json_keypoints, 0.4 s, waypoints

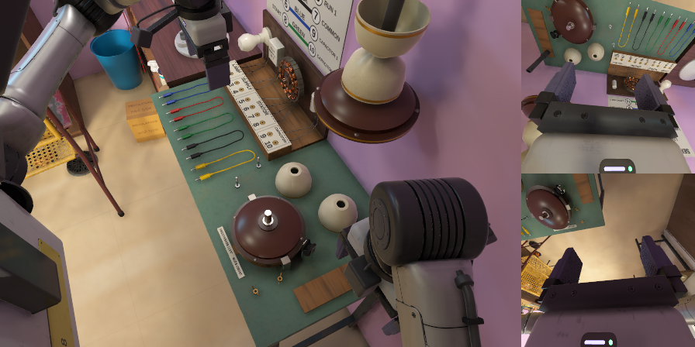R 489 -182 416, 0 0 -100, 0 -100 0, 94. L 440 262 457, 0 0 -100, 0 100 0, 94. Base. Camera 308 -250 866, 23 52 -83, 90 -43 -2
{"right": {"points": [488.6, -182.2, 536.0, 488.7, -125.3, 416.0, 488.7, -239.3, 416.0]}, "left": {"points": [439.5, 262.2, 576.8, 439.5, 319.3, 456.8, 439.6, 205.3, 456.7]}, "base": [0.0, 0.0, 0.000]}

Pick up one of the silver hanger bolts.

{"right": {"points": [475.3, -128.8, 475.9, 484.3, -78.9, 361.0, 493.4, -152.0, 353.8]}, "left": {"points": [460.5, 261.0, 544.0, 438.1, 276.0, 421.4, 449.1, 203.7, 432.9]}, "base": [-0.2, 0.0, 0.000]}
